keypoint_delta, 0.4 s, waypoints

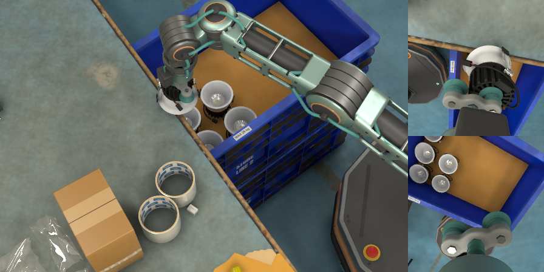R 73 1158 1029, 0 100 0, 20 0 98, 40. L -97 1252 739, -5 100 1, -51 -4 86, 0. Camera 2122, -3 89 45, 100 4 0

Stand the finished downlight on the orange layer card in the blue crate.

R500500500 L605574593512501496509499495
